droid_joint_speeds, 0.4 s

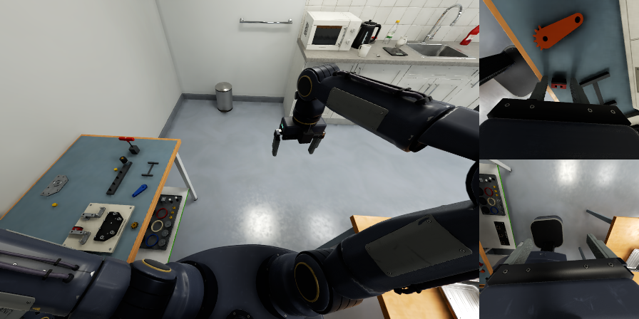R joints -4 7 13 97 -21 83 20, 394 -206 370, 0 0 -100, 0 -100 0, 110. L joints 64 31 -37 126 70 21 -20, 35 486 20, 0 0 -100, 65 76 0, 44. Torso joints 587. Base. Camera 47 -5 775, 62 -5 -78, -8 -100 0

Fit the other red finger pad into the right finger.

[0.00, 0.00, 0.00, 0.00, 0.00, 0.00, 0.00, 0.00, 0.02, 0.02, 0.03, -0.01, 0.04, -0.01, -0.04, 0.96, 0.000, 0.000, 0.000, 0.000]
